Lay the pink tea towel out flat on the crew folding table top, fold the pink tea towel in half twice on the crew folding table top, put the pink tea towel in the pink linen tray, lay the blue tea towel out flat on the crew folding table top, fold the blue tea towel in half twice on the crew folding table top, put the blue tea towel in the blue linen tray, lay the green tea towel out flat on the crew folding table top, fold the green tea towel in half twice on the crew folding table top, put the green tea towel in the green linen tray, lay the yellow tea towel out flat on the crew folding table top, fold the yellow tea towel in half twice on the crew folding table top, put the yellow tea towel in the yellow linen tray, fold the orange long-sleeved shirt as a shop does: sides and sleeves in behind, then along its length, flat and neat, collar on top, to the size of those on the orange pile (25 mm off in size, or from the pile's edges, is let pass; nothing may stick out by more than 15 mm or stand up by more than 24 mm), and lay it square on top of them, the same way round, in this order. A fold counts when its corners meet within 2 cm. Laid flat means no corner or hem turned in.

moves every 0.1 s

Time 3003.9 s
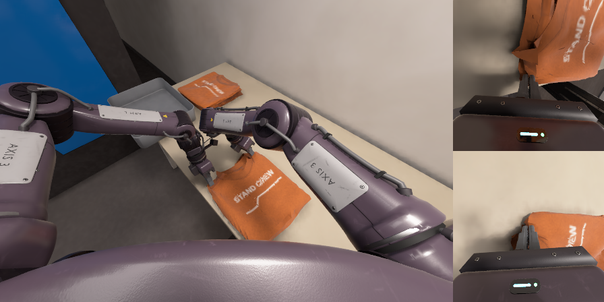C554 R529654359555584499559460430002e525558310 L483655322530589464557454432002e412550311 E500555

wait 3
R501502504
hold
R501502504
hold
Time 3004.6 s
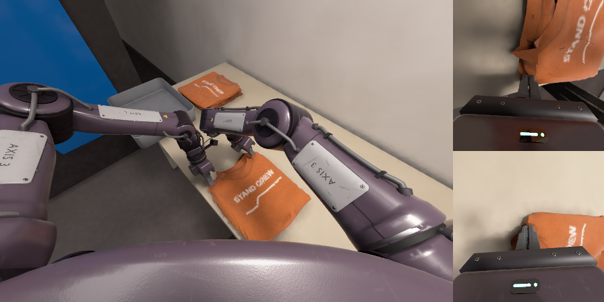C554 R529653359555584499559460430002e525557311 L483655322530589464557454432002e412550311 E500555

hold
hold
R500502503500501499518 L499501501499500499518
hold
L499502501500500500500
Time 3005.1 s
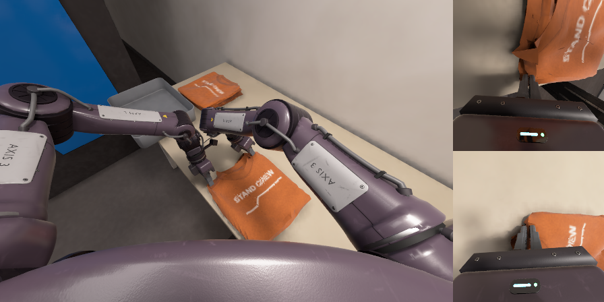C554 R529653359555584498559460430007e525558310 L483655322530588464557453433002e412550310 E500555

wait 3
R500502504
hold
hold
R501500504500500501500 L499500502
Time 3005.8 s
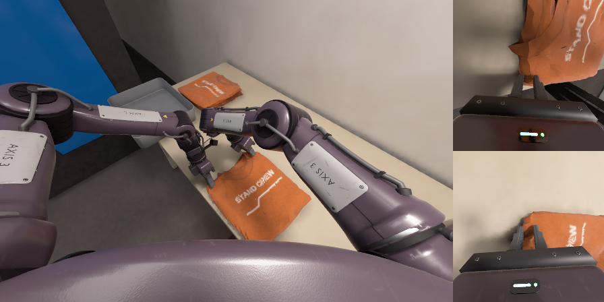C554 R529653359555584498559460430020e525558310 L483655321530588464557453432020e412550310 E500555

R501497505501500502500 L497497503501500501500
R496493505503500505500 L495492505503500502500
R496488505506501508500 L493487506504500503500e499482499
R498484507507501509500 L493484505505500504500e498480499
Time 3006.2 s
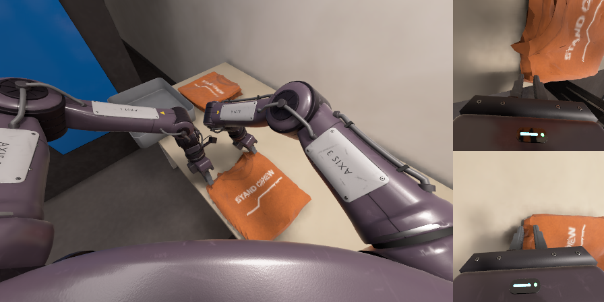C554 R530650360549587503561468427020e533549314 L482651323527590467558457431020e411546310 E500555

R502484508507500508500 L493483504507500506500
R505485507507500507500 L493483501507500507500
R507484506507500507500 L494483500508500507500
R508483506507500507500 L495483500508500507500
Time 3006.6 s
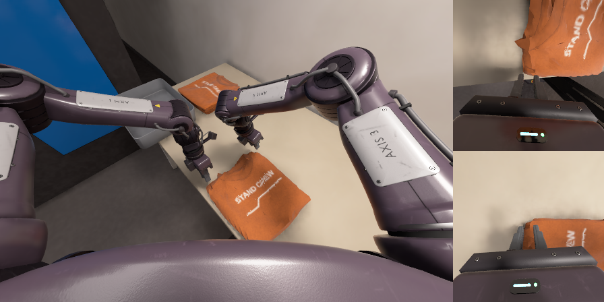C554 R531644363540591512563482425020e548538316 L479645323520595476561469427020e409540308 E500555

R509484507507500506500 L495483500508500507500
R508485507507500506500 L495484501507501506500
R507486506506500505500 L495486502507501506500
R504490505504500503500 L496490501505500504500
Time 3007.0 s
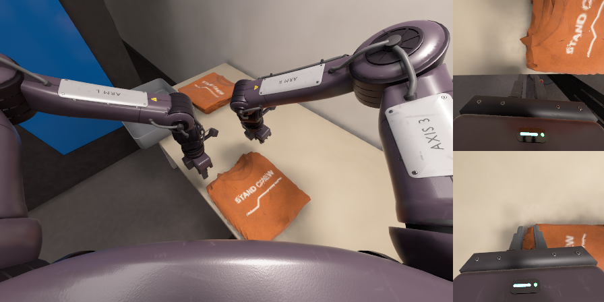C554 R536635365530593523565498424020e560530314 L477636323509599490564486424020e409533307 E500555

R502496503502500502500 L498495500502500502500e507489500
R500499502 L498499501501500501500
hold
hold
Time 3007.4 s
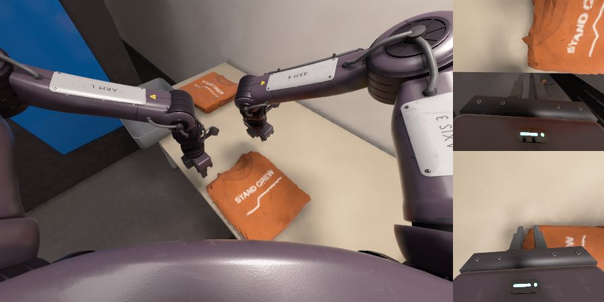C554 R536633366528593525565500424020e563528314 L477633323507599492564490424020e409530307 E500555

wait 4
R498502501
hold
hold
hold
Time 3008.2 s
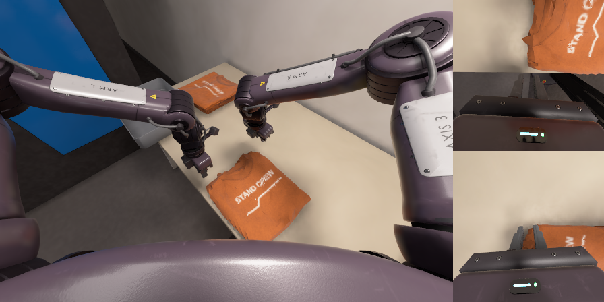C554 R536633366529593524565500424020e563528314 L477633323507599492564490424020e409530307 E500555

R502505501500500500504 L500504497500500501504
R505509499499500501510 L501508492500500501510
R510514496498500502500e525507498 L503514484500500502500
R514519494497500503515e533514497 L504520478501500504519
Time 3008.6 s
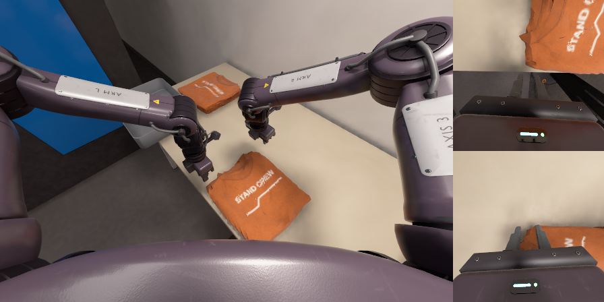C554 R538635365528593524565500424030e567530314 L478635320505600492564491424022e411531308 E500555

R517523494497500504500e537520495 L505523474502500505500
R518524494497500504509e538522493 L506523473501500505509
R517523493497500503500e533518492 L505523474501500504500
R515523494497500503500e528516492 L504524478501500504500
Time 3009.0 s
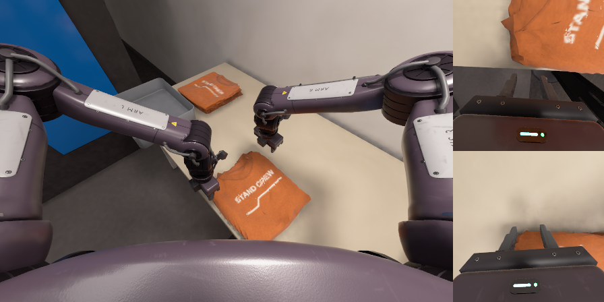C554 R546645361522596519564500423048e578539312 L481646307497600495564498424048e419537312 E500555

R509523496e522517493 L502524485
R504523499e513515496 L501524493500500501500
R501523500 L500524498
R499521500 L501521501
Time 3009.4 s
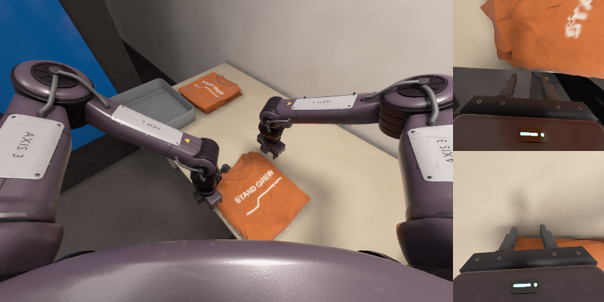C554 R549654359520596517564500424048e581547312 L481655303494600495565500424048e425544315 E500555

R498517499 L501517503
R496512498 L502512504
R494507496 L504507505
R493503495 L506503506
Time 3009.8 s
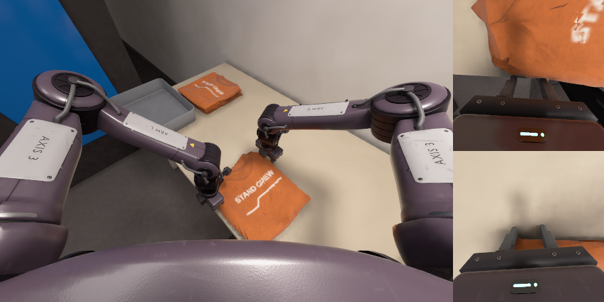C554 R549660358520596517564500424048e580550312 L483661303494600495565500424048e427548315 E500555

R492501495 L507501508
R492501495 L507501507
R491501495 L506501507
R492501496 L505502506
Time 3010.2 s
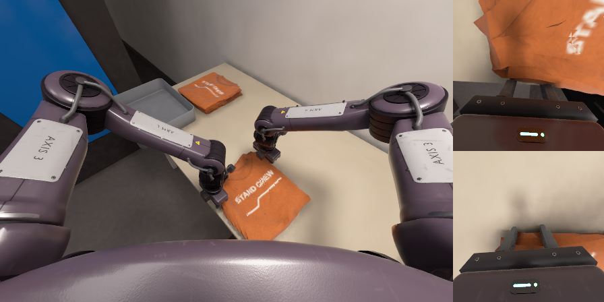C554 R546660355520596517564500423048e579551313 L486661306495600495564500424048e430548316 E500555

R494502497 L503502505
R496502499 L502501503
L501501502
hold
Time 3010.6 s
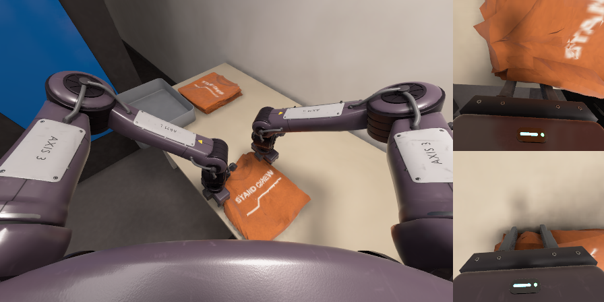C554 R544660354520596517564500424048e579551313 L488661308495600495565500424048e431548316 E500555

hold
R500501502 L498502500
R502500503 L496501498
R505498504 L494498496
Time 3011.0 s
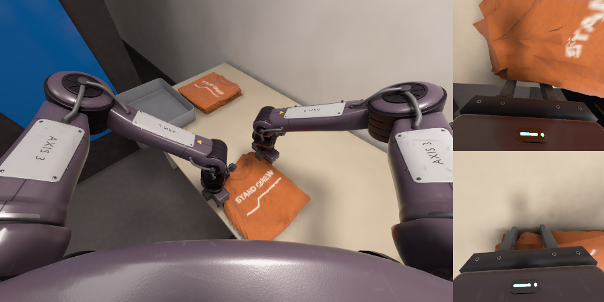C554 R545660355520596517564500424048e579551313 L487661307495600495564500424048e430548316 E500555

R508494505 L493494493
R509487503 L494487491
R510481499 L497481488e503483500
R513481493 L503481484e509486501
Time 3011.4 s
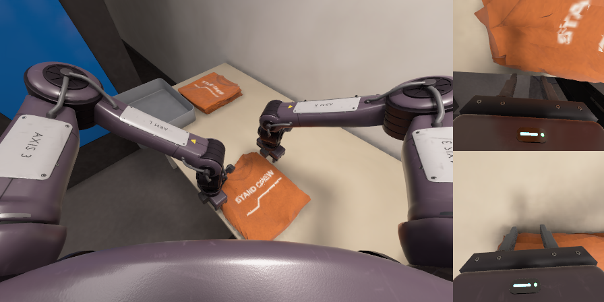C554 R549653354520596517564500424048e584547311 L486654302495600495565500424048e428544315 E500555

R517485487 L508485479e514493502
R522493478 L514491473e524500503
R525498472 L519496470e534504503
R525501471e536493474 L521500470
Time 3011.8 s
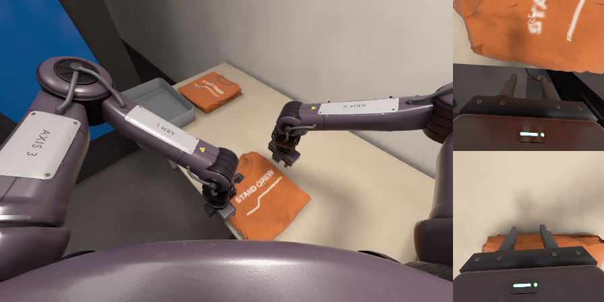C554 R559648344520596518564501424048e595542304 L493649289494600495565500424048e434542316 E500555

R522504474e533498474 L520504472
R514509484499500500500e527510479 L513510481
R507516492 L506516490
R502519498 L502520498
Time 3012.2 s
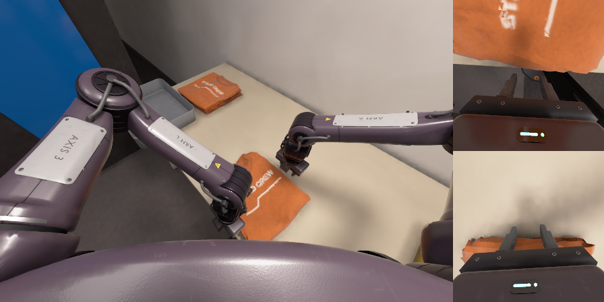C554 R565654337520597517564500424048e603546299 L498654282494600495565500424048e444547317 E500555

R499520500 L500521500
R497517500 L501517502
R496513499 L503513504
R495508498 L504508506
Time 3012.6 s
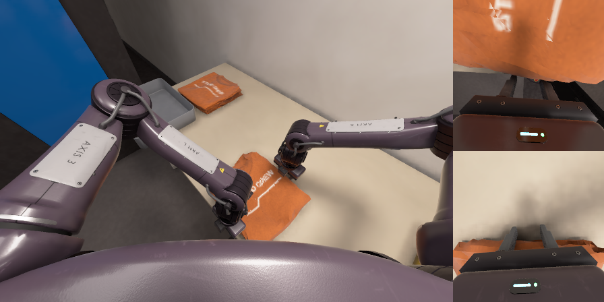C554 R564660336520597517564500424048e602549300 L500661283494600495565500424048e446552317 E500555

R494504497 L505504507
R493502496 L506502508
R493501496 L507501508
R494501497 L507501507
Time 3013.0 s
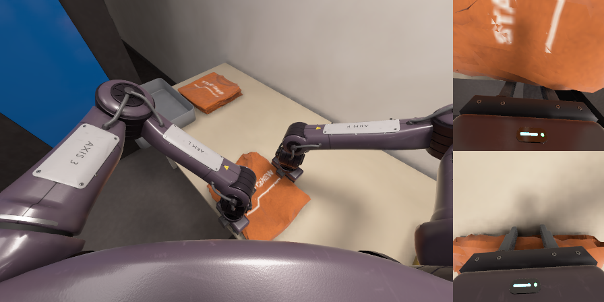C554 R562660334520597517565500424048e601550301 L503661285495600495565500424048e448553317 E500555

R494501498 L506502506
R495501498 L504502505
L502502503
L500501502
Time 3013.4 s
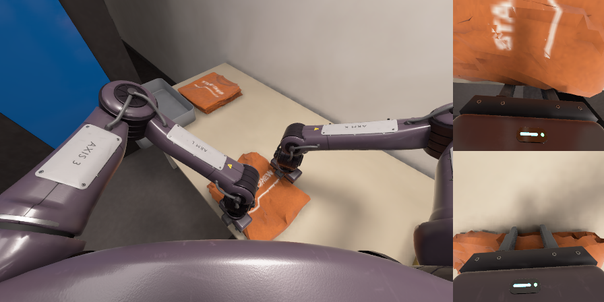C554 R560660333520597517564500423048e600550301 L505661287495600495565500424048e449553316 E500555

hold
hold
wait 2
R500502502 L498502500
R501501503 L497501499
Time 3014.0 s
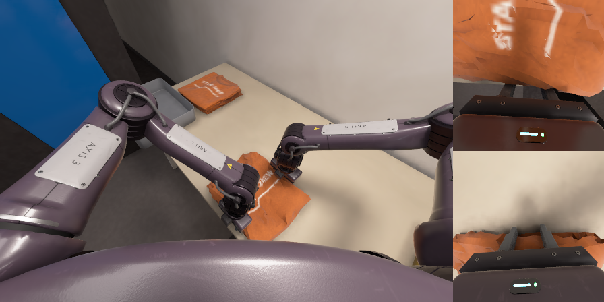C554 R561660334520597517564500424048e600550301 L504661287495600495565500424048e449553316 E500555

R504499505 L494499497
R505496507 L492496495
R505488508 L490488495
R505480508 L489479497
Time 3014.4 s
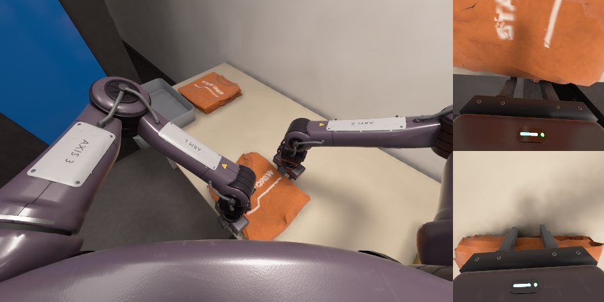C554 R563656336520597517564500424048e602548300 L501656284495600495565500424048e446551317 E500555

R503475508e512484489 L488473498
R502473509e511483489 L488471498
R501471510e510484489 L488471500
R499471511 L489472502e496478498
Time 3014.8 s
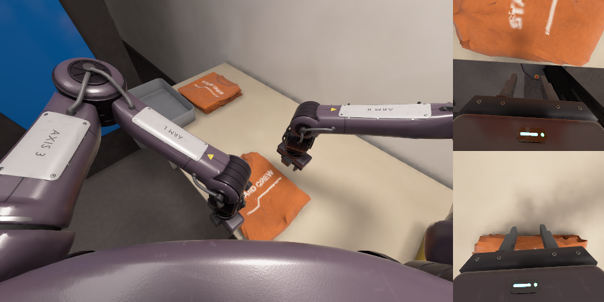C554 R564643340520597517564500424048e604541298 L497643283495600495565500424048e439543317 E500555

R497473514 L490474506
R496476515 L490478510
R497484512 L492485509
R498491508 L495492506
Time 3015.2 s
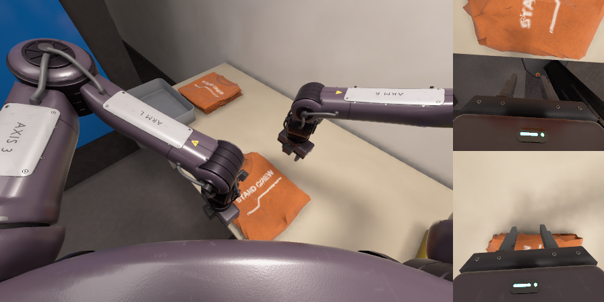C554 R563633345520597517565500424048e603537298 L493634286495600495565500424048e433535315 E500555

R499497504 L498497503
hold
hold
hold
R496502502 L497502505
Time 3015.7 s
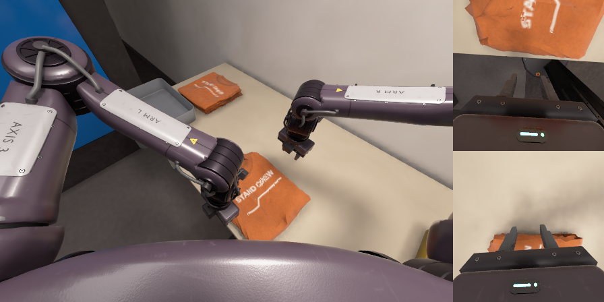C554 R563633345520597517564500424048e602536298 L493633286495600495565500424048e432535315 E500555

R491503505500500499495 L496503510501500499494
R482503509 L495505519
R475504513500500498490 L493506528502500498490
R471505516500500498500e477497515 L491506533502500497500
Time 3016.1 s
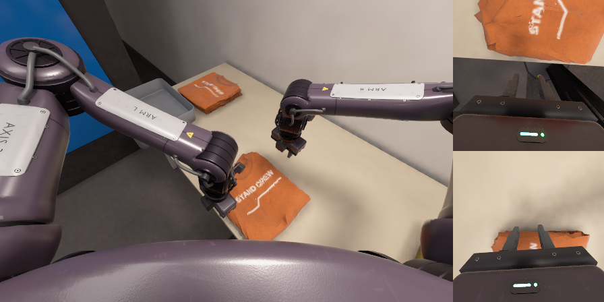C554 R557633348521596517564499424038e595537303 L491635294496600497565500424038e427535315 E500555

R469506517500500498496e471492516 L490507535502500497495e491496497
R468507516500500498500e471495515 L490509535
R469509514499500498500e472502513 L492511535501500499500
R470514514499500498500 L494515533501500499500
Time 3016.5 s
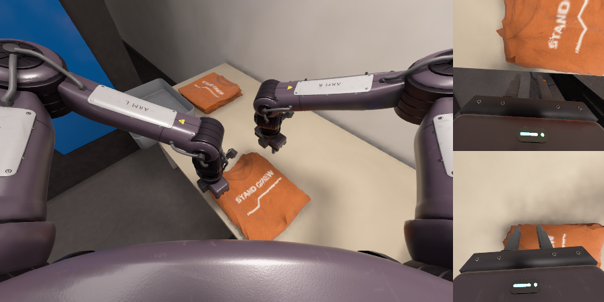C554 R545636354524596516564497423034e579537312 L488638307499600499565500424033e422535313 E500555

R471516514499500498496 L497518531501500499497
R471516513500500498500 L497518529501500500507
R474516511500500498500 L498517524
R482513508 L498512517
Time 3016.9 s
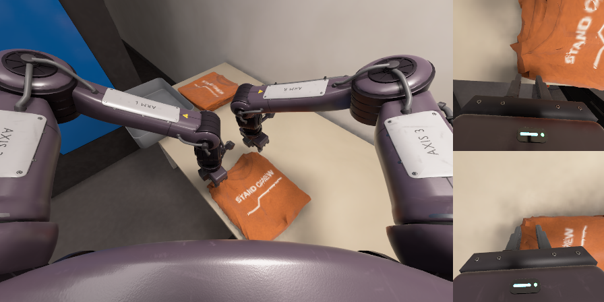C554 R533642359527595515564494423030e564542316 L487644319499600500564500424030e422539314 E500555

R490508505 L499508511
R496504502
L499502502
hold
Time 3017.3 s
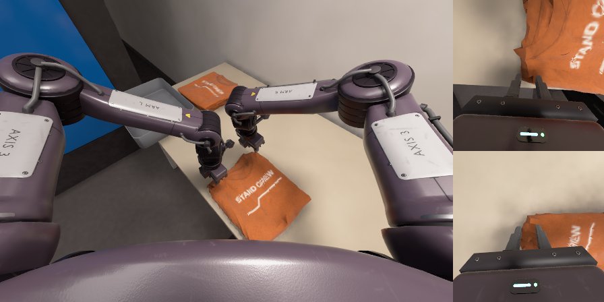C554 R529644360528595515564494423030e561544316 L487647323499600500564500423030e423540314 E500555

hold
hold
hold
R499506503 L499504501
R498511503500500499504 L499508502500500499503
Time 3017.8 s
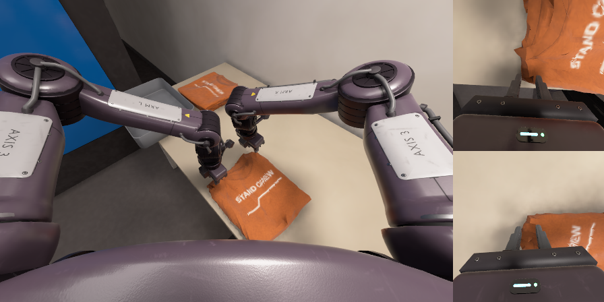C554 R529645360528595515564494423030e561544317 L487647323499600500564501424030e423540314 E500555

R498518504 L500514503
R499522505 L499519503e512506503
R499522504 L499519502
R499518503 L500515502
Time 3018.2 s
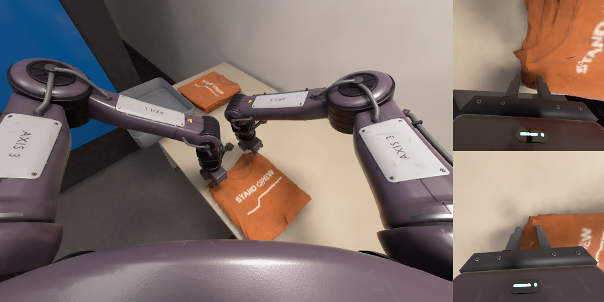C554 R529651361528595515564493423030e559549317 L487652324500600500564500424033e425543315 E500555

R499514502 L499512502
R499511501 L499511501
R499509501 L499509501
R499506501 L499506501
